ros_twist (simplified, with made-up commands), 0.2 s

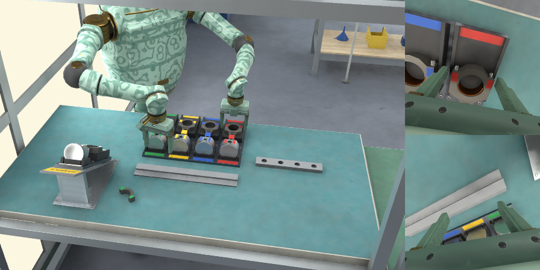R 497 -280 134, -1 1 -100, -90 -43 1, 90. L 498 110 56, 0 0 -100, 77 64 0, 88. Base. Camera 1663 -1069 1152, -62 54 -57, 65 76 1

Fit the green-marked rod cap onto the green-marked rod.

right_twist: {linear: {x: 0.037, y: -0.203, z: -0.082}, angular: {x: -0.03, y: -0.01, z: -0.58}}
right_gripper: {position: 0.090}
left_twist: {linear: {x: 0.000, y: -0.002, z: 0.058}, angular: {x: 0.00, y: 0.00, z: 0.00}}
left_gripper: {position: 0.088}
cmd_vel: {linear: {x: 0.000, y: 0.000}, angular: {z: 0.00}}
